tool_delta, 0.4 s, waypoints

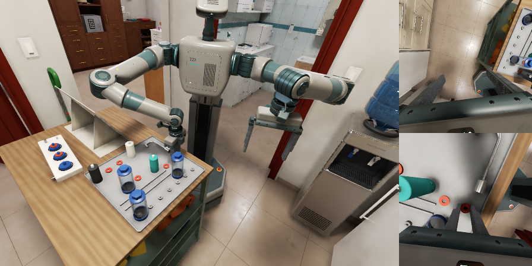R -77 709 715, 0 100 0, 45 0 89, 29. L 269 430 488, 0 100 0, -97 0 24, 128. Base. Camera 727, 5 60 80, 100 -8 0

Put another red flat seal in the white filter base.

R503498443500500500495 L500500500500500500500 B500500500
